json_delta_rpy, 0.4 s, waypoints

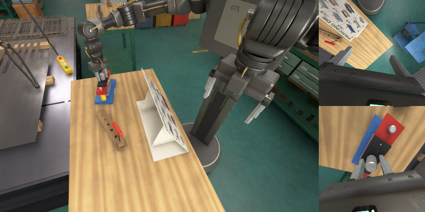R 476 -593 981, -1 1 -100, 100 1 -1, 43. L 510 132 1336, -1 0 -100, 0 100 0, 110. Base. Camera 844 169 1635, -52 -40 -76, -67 74 6

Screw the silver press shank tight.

{"right": {"position": {"x": -1.6, "y": 0.7, "z": 0.3}, "rotation": {"roll": 0.0, "pitch": 0.0, "yaw": 26.5}}, "left": {"position": {"x": 0.2, "y": -0.2, "z": -0.1}}}
